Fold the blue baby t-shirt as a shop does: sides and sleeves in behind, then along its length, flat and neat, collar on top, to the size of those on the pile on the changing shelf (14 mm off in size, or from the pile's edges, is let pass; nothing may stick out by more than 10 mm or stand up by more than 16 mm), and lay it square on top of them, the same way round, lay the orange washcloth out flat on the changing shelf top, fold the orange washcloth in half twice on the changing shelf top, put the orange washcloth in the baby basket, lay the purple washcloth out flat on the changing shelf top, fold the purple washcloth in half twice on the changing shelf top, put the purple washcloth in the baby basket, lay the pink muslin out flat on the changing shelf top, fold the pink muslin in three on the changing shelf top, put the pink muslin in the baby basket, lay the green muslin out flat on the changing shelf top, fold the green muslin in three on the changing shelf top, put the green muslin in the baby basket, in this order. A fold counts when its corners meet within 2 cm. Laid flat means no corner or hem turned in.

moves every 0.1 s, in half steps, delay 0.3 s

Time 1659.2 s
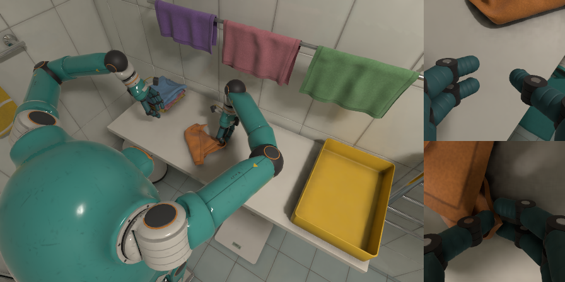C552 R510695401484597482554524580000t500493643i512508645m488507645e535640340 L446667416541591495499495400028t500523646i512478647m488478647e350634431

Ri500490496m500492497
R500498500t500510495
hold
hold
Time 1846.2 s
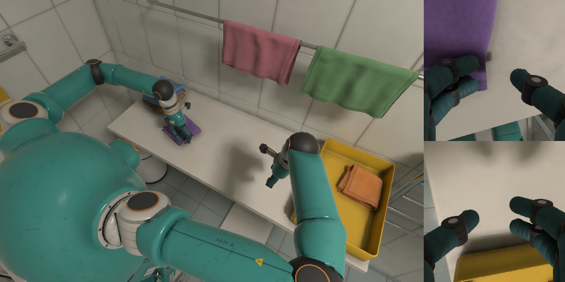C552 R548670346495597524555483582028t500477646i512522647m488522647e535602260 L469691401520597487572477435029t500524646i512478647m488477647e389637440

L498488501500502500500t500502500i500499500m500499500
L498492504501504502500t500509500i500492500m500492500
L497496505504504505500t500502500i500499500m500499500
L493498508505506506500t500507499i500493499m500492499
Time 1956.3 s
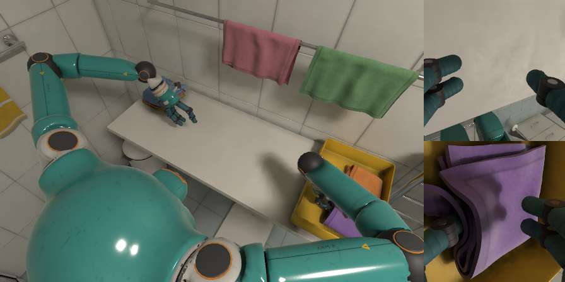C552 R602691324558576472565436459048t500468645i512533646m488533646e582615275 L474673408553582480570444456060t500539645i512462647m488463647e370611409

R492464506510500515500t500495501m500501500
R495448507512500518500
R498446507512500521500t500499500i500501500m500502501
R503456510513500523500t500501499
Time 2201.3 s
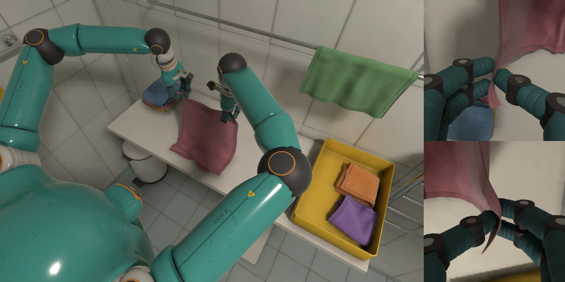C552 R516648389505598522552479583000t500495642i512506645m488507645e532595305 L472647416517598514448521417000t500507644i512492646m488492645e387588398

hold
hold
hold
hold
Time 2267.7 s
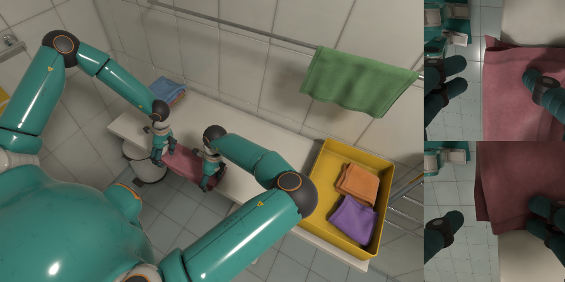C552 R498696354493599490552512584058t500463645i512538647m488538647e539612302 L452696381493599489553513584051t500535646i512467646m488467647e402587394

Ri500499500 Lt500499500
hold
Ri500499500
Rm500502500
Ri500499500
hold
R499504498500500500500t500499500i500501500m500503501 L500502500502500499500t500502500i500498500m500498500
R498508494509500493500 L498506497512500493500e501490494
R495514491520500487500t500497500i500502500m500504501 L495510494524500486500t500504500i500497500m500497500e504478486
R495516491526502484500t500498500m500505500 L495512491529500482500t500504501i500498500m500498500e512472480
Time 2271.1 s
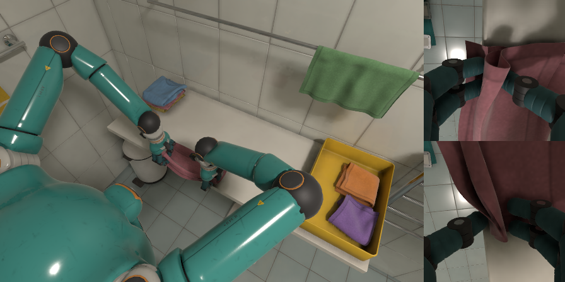C552 R499698356504600506553493584011t500488641i512517644m488518644e539608301 L453698383504600507553492585008t500511641i512486644m488487644e398589397

R500498500506500495500t500504500i500496500m500496500 L500498500508502497500t500495499i500504499m500505499
R500498500508500497500t500505499i500495499m500495499 L501498502508500497500t500494498i500505498m500505498
R502498499508500497500t500503500i500497500m500497500 L501498502506500495500t500496499i500504499m500504499e504486492
Rt500501501i500498501m500499501 Lt500499500i500501500m500501500
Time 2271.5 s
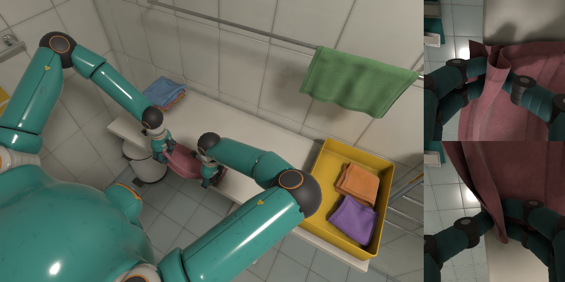C552 R499697356503600505553494584002t500493641i512511643m488512644e539608301 L453697383504600506553493585003t500509642i512489645m488489644e398589396

R500500500t500499502i500500501m500500501 Lt500501501i500500501m500500501
Rt500498502m500500501 Lt500502502i500499501m500499501
Ri500501501 Lt500503502i500498501
Rt500498501m500501501 Lm500499501
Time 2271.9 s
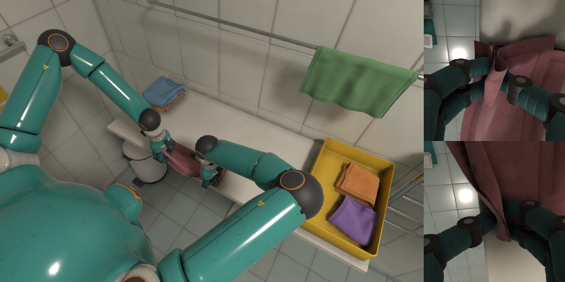C552 R500697356505599509553489584000t500493642i512510645m488511645e540607300 L454697384507599510553488584000t500507642i512490644m488490644e398587395

R499500498505500496500t500498501 L499500498506500498500t500502501i500499501m500499501
R499500496514500489500t500497501i500501500 L496500495517500492500t500502501i500499501m500499501e498502501
R497500492523500484500t500496501i500501500 L495500494524500486500t500502501m500499501
R494500492528500483500t500496501i500501501 L495500494526500484500t500502501
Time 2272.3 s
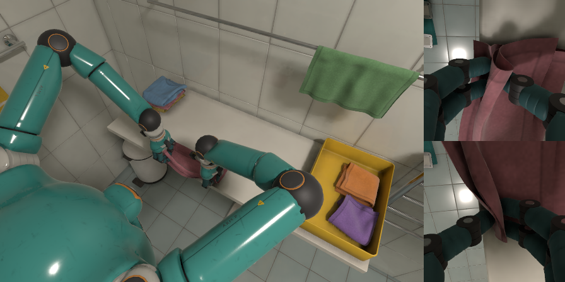C552 R500697356505599509553489584003t500492644i512511646m488512646e540607300 L454697384506599510553488584004t500510644i512489645m488490645e398587395

R495502491528500483500t500500501 L497500492528500483500t500501500
R497502492528500483500t500505498i500497499m500497499 L497502492528500483500t500496499i500503500m500503499
R497500492528500483500t500511496i500493497m500493498e499512508 L497502492526500482500t500496500i500504500m500505500
R497500492528500483500t500514494i500490496m500491497e497516512 L498500494526500482500
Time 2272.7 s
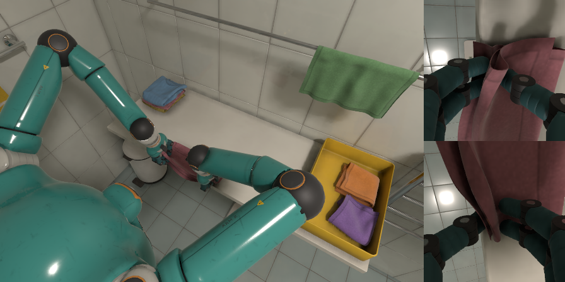C552 R499697356517595526550469581008t500487645i512513646m488512646e540606299 L453697383516595527551468580007t500512645i512488646m488488647e400587395

R496500495528500483500t500508497i500495498m500495498 L498500494528500483500t500497501i500504500m500504500
R495502494529500482500t500508497i500494498m500494498 L498498494529500482500t500496500i500504500m500505500
R497502492524500486500t500509496i500493498m500493498 L498502494524500486500t500495500i500505500m500506500
R498502497512500493500m500492497 L498502497t500494499i500505499m500507499
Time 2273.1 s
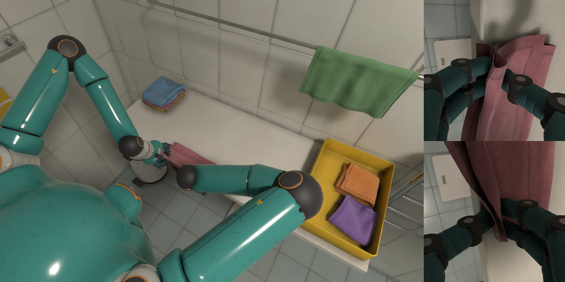C552 R499697355527586543546450573000t500493644i512509645m488509645e540608301 L452697382527586543546449573001t500509645i512491646m488491647e403592396

R500500500t500511495i500491497m500491497 Lt500498499i500506500m500507499
R500500500i500491496m500491496 Li500507499m500504498
Rt500512494 L500500500t500494497i500504498m500506497
Ri500491496m500490496 Lt500487495i500507496m500509496
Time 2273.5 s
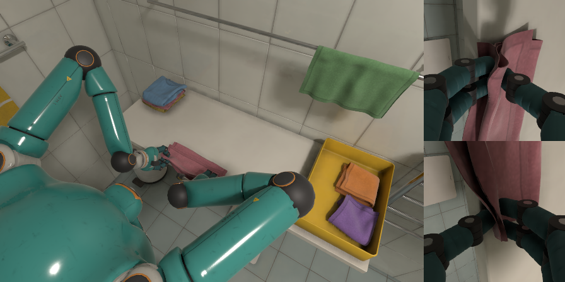C552 R498697354534575556540434564000t500493644i512509646m488509646e539614304 L452696381535575556540434564000t500509647i512492648m488493648e409599396

Lt500482492i500511494m500514494
Lt500480490i500513493m500516492
hold
hold
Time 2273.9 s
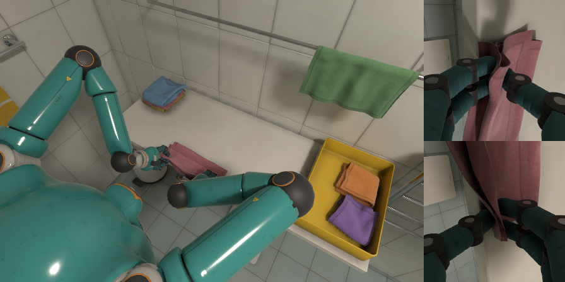C552 R498697354535575556540434564000t500493644i512509645m488509646e539614304 L452696381535575556540434564000t500509647i512494648m488494648e409599396

Lm500516493
hold
L500500500494500502500t500483492i500511495m500513494
L500500500485500510500t500490495i500507497m500508496
L500500503478500515500t500504498i500494499m500495498
L500500503474500516500t500507499i500493500m500493499
L500500500474500516500i500492500m500492499
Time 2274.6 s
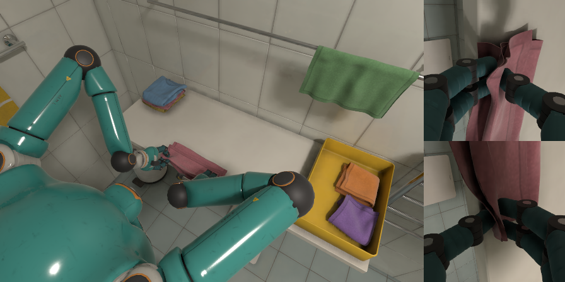C552 R498697354535575556540434564000t500493644i512509645m488509646e539614304 L452696381534576555541435565000t500508646i512494647m488494648e408598396

L502500499476500514500t500508500i500492500m500491500
L500500500476500514500t500507500i500492500m500492500
L501500502476500514500t500507500i500493500m500493500
L501500502476500514500t500507500i500492500m500492500e491482495
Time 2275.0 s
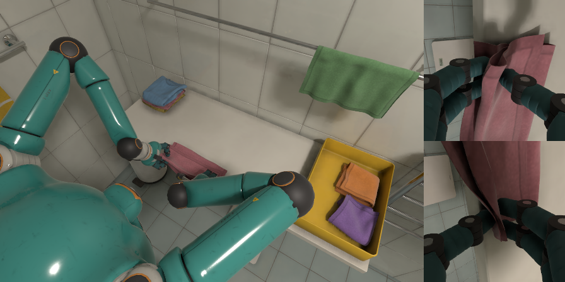C552 R498697354535575556540434564000t500493644i512509645m488509646e539614304 L452697381524589538548455575010t500515645i512487646m488487646e400591397

L501500502477500513500t500507500i500493500m500493500
L501498502480500513500t500508500i500492500m500492500
L498502501482500512500t500511500i500489500m500489500
L498502501482500512500t500508500
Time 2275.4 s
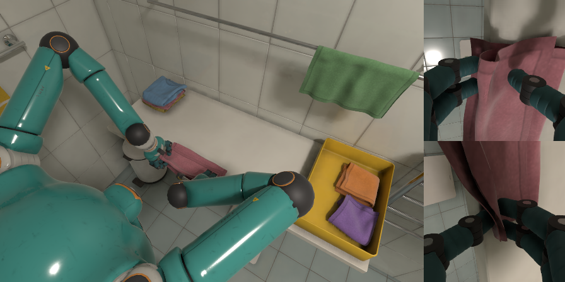C552 R498697354535575556540434564000t500493644i512509645m488509646e539614304 L452697381514597522551474582028t500523645i512478646m488478646e398588396

L500502503482500512500
L502502503482500512500
L502502503480500511500
L500502500486500508500
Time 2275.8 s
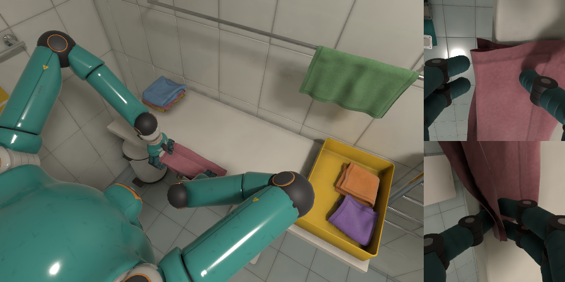C552 R498697354535575556540434564000t500493644i512509645m488509646e539614304 L452697381505600508553491584050t500534645i512467646m488467647e397589397

L498502497
L495500494498500501500
L494500492i500501500m500501500
L494502492t500497500i500502500m500502500
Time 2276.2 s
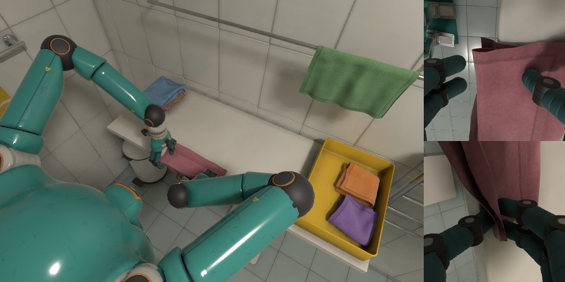C552 R498697354535575556540434564000t500493644i512509645m488509646e539614304 L452697381498600497553504585052t500535645i512466646m488466646e396593399

L495502491t500494499i500504499m500505499
L495500491t500498500i500501500m500502500
L497500492t500501500i500499500m500499500
L496500495t500503501i500498501
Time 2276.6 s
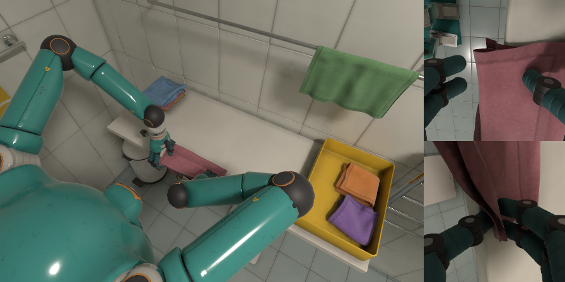C552 R498697354535575556540434564000t500493644i512509645m488509646e539614304 L451697379498600496553504585050t500534645i512467646m488467646e396592399

hold
hold
hold
hold
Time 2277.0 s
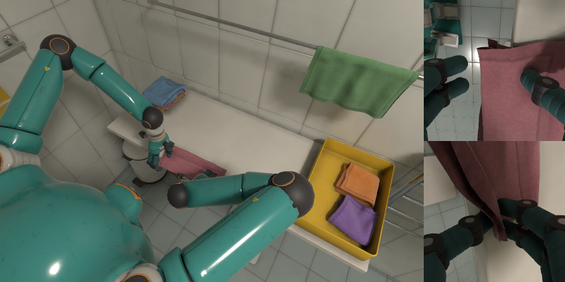C552 R498697354535575556540434564000t500493644i512509645m488509646e539614304 L450697378497600496553505585050t500534645i512467647m488468646e396592398

L499506498511500494500t500502501i500499500m500499501
L496508495518500488500t500503501i500498500m500497501e516478485
L495510491522500485500t500504500m500498500
L497510492523500487500t500505500i500498500m500497500
L496510495523500487500i500498500
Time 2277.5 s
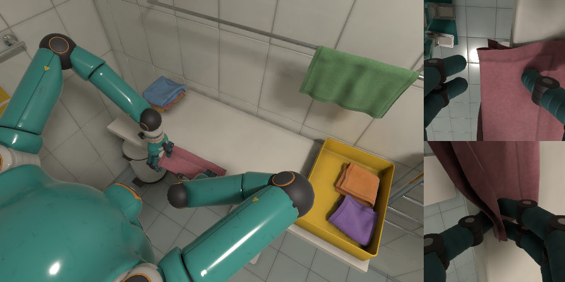C552 R498697354535575556540434564000t500493644i512509645m488509646e539614304 L450698378502600503553496585052t500535646i512466647m488466647e397589397

L498510497524500486500t500503500
L498510497524500486500t500500499
L500510497522500485500t500499500i500499500e521520501
L502510499522500485500i500499500e524526501
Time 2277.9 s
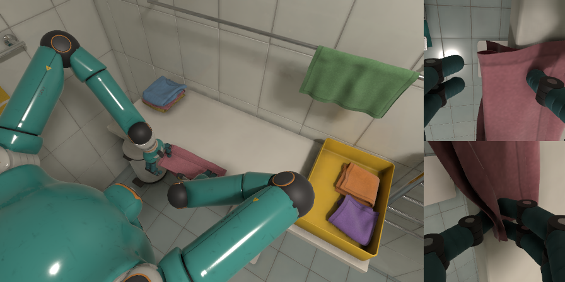C552 R498697354535575556540434564000t500493644i512509645m488509646e539614304 L449700377511598518552479583058t500539646i512464647m488464647e400587395

L499512498524500486500m500499500
L499510498524500486500i500499500e519550511
L500510500523500484500t500497500i500502500m500502500e514560514
L502508503525500483500t500495499i500503499m500504499e519562508
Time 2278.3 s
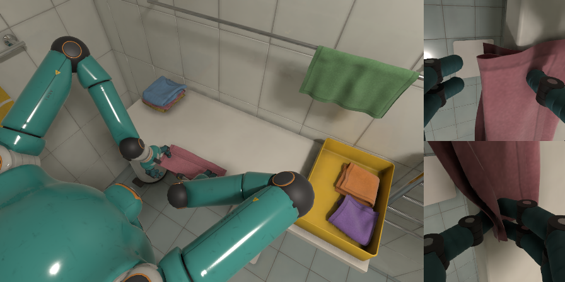C552 R498697354535575556540434564000t500493644i512509645m488509646e539614304 L449702377523590537548457576059t500539646i512463647m488463647e406594396

L504508505526500484500t500497500i500503500m500503500e524562504
L503506508528500483500t500497500i500502500m500502500
L503508508526500484500t500493499i500506500m500505500
L504502505518500488500t500495500i500505500
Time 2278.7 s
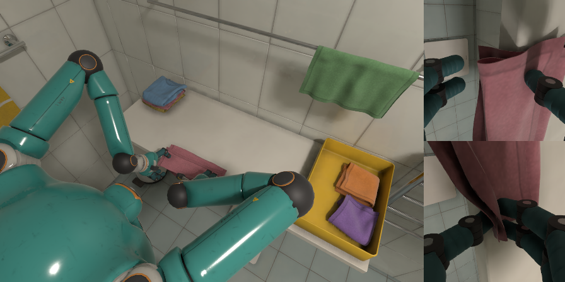C552 R498696354535575556540434564000t500493644i512509645m488509646e539614303 L450703378533579552542438567053t500536645i512465646m488466646e409606398

L504498505511500494500t500495500i500505500m500505500
L502498506508500497500t500496500i500505500m500505500
L502498506506500498500t500495499i500504499m500504499
L502498503505500496500t500489497i500509498m500509498
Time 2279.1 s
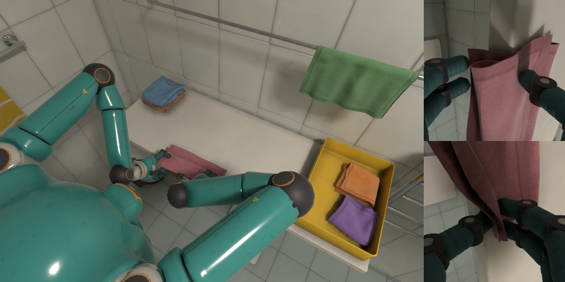C552 R498697354535575556540434564000t500493644i512509645m488509646e539614304 L451704379539568562536426557043t500530645i512470646m488470647e414614397

L502496503t500485495i500512497m500512497
L501494504494500505500t500487496
L500492503483500511500t500489498i500508499m500508499e478458505
L501492502480500513500t500491498i500506499m500506499e471450505
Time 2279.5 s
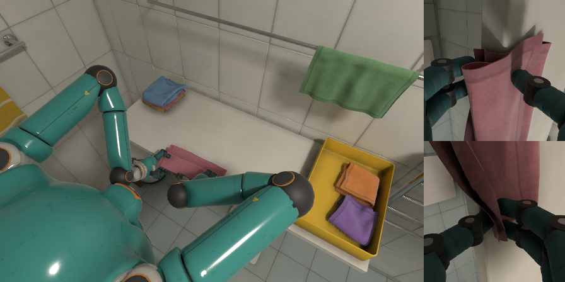C552 R498697354535575556540434564000t500493644i512509645m488509646e539614304 L452703380541565564534424555028t500522644i512477645m488477645e415615397

L501494502478500515500t500492498i500506499m500505499e467452506
L501492502476500514500t500491498i500506499m500505499
R500502500500500500500 L501494502477500513500i500505499
L501492502491500505500t500495499m500503500
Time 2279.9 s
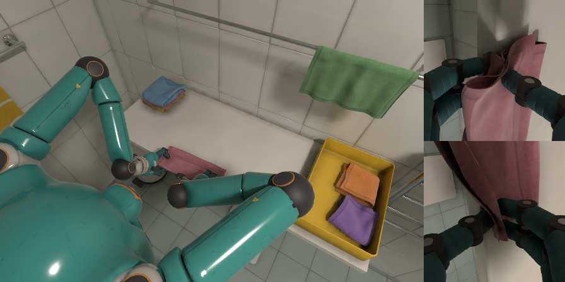C552 R498696354535575556540434564000t500493644i512509645m488509646e539614304 L452701381536574557539432562010t500513642i512486644m488487643e411608398

R500500500 L500494500503500498500t500497500i500503500m500501501
L499494498511500494500t500501501i500501501m500499502
L500494500511500494500t500506503i500497502m500495502
L500496500506500495500t500510503i500494502m500492502
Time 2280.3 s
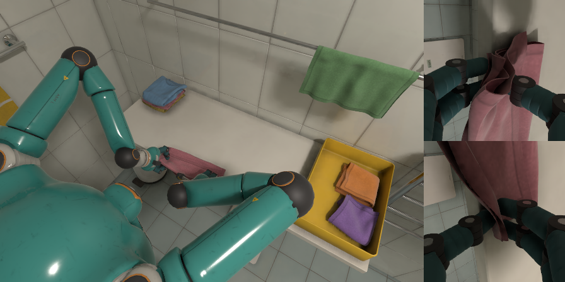C552 R498697354535575556540434564000t500493644i512509645m488509646e539614303 L452700381531581549543442569004t500509642i512488644m488490643e405601398

Li500494502
Li500496501
hold
hold
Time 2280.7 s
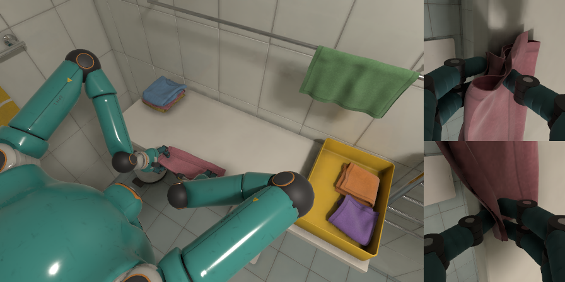C552 R498697354535575556540434564000t500493644i512509645m488509646e539614304 L452699381534577554541436566015t500516645i512484646m488484646e407603398

L499500498503500500500i500501499
L498500497504500499500t500496499i500504499m500503500e513504494
L498502494505500496500t500497500i500504500e515506496
L498500494505500496500t500496500i500504500m500504500
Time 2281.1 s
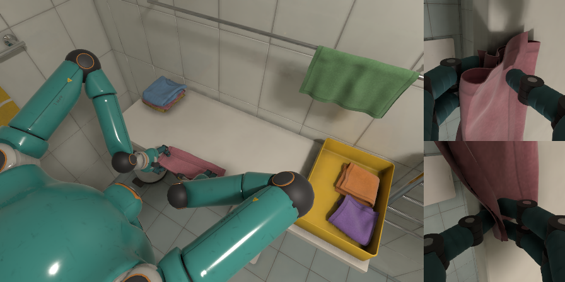C552 R498697354535575556540434564000t500493644i512509645m488509646e539614304 L452699381534577554541436565021t500519645i512482647m488482646e406603398

L498500494505500496500t500497501i500504501m500504501
L498500497t500496500i500504500m500504500
L498502497503500498500t500496500i500505500m500505500
L498502497506500498500t500495500i500506500m500506500
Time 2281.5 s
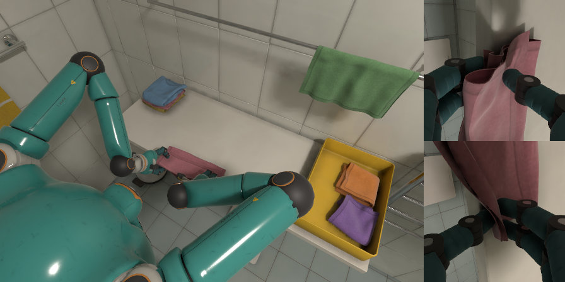C552 R498697354535575556540434564000t500493644i512509645m488509646e539614304 L451699380536574557539433563013t500516645i512486646m488485646e409604397

L498502497t500496500i500505500m500505500
L499500498t500496500i500505500m500505500
Lt500495500i500506500m500506500
Li500507499m500506499
